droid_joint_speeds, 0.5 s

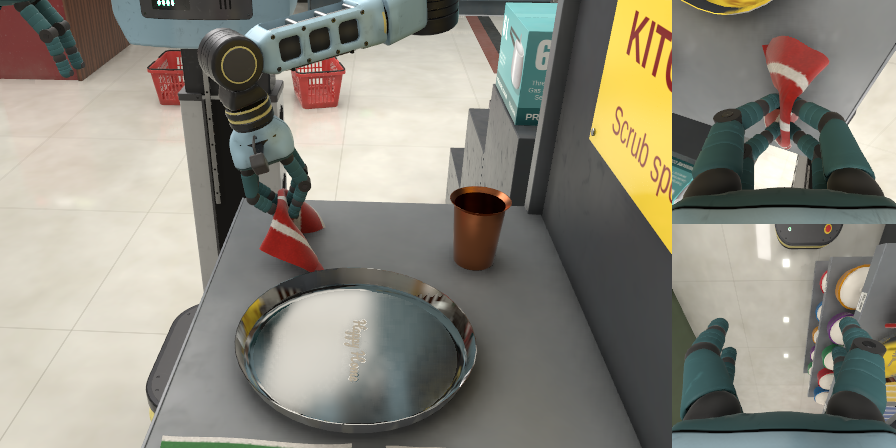R joints 144 38 -130 110 -52 78 143, 423 -160 260, 0 0 -100, 0 100 0, 112, tips 19 -66 131, 19 66 131, -19 66 131, -19 -66 131. L joints 85 38 -96 97 -97 97 -21, 459 191 74, -10 25 -96, 14 -95 -26, 0, tips 19 4 131, 19 -11 131, -19 -9 132, -19 7 132. Torso joints 717. Camera 1264 315 507, -87 -5 -50, -6 100 0

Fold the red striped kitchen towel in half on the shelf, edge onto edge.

[0.00, 0.00, 0.00, 0.00, 0.00, 0.00, 0.00, 0.00, 0.000, 0.000, 0.000, 0.000, 0.000, 0.000, 0.000, 0.000, 0.000, 0.000, 0.000, 0.000, -0.03, -0.26, -0.08, -0.11, -0.14, 0.04, 0.19, 1.00, 0.000, 0.000, 0.000, 0.000, 0.000, 0.000, 0.000, 0.000, 0.000, 0.000, 0.000, 0.000, 0.000]
